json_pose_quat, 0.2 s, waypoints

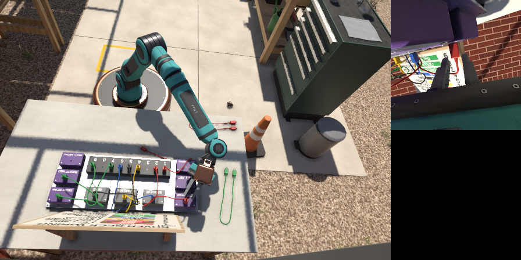R 860 529 924, 89 -34 -32, 36 93 -1, 24. Camera 1151 457 1889, -53 4 -85, -15 98 14
{"arm": {"position": [0.860, 0.529, 0.924], "rotation": [0.574, 0.145, 0.799, -0.108], "gripper": 0.024}}

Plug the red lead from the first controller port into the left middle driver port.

{"arm": {"position": [0.842, 0.539, 0.985], "rotation": [0.529, 0.083, 0.843, -0.053]}}
